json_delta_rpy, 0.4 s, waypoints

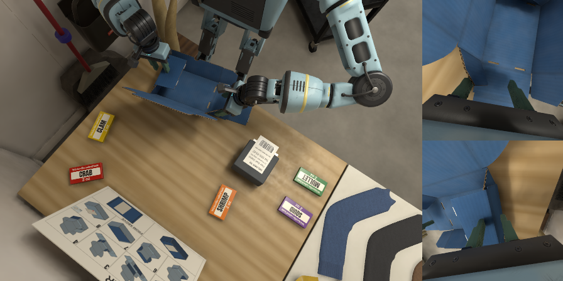R 346 -112 894, -3 18 -98, 15 -97 -18, 35. L 342 139 840, 8 -46 -88, -99 -15 -1, 70. Base. Camera 742 265 1766, -27 -10 -96, -48 88 4

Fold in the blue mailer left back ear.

{"right": {"position": {"x": 0.9, "y": -2.3, "z": -5.5}, "rotation": {"roll": -0.7, "pitch": 0.1, "yaw": -0.2}}, "left": {"position": {"x": -21.3, "y": -22.7, "z": -0.6}, "rotation": {"roll": 0.0, "pitch": 0.2, "yaw": -0.1}}, "base": {"forward": 0.1, "left": 0.0, "turn_left": 0.0}}
